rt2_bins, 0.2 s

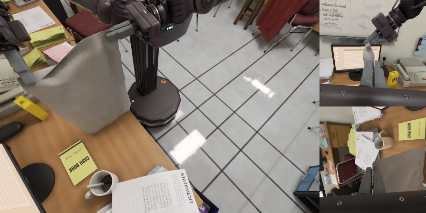R 226 -580 423, 68 -13 -72, -73 0 -68, 2. L 236 -365 451, -15 -98 -11, -99 15 0, 2. Camera 577 -499 712, -33 34 -88, 64 77 6

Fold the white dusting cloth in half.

0 109 127 127 130 125 130 245 109 128 127 128 128 124 253
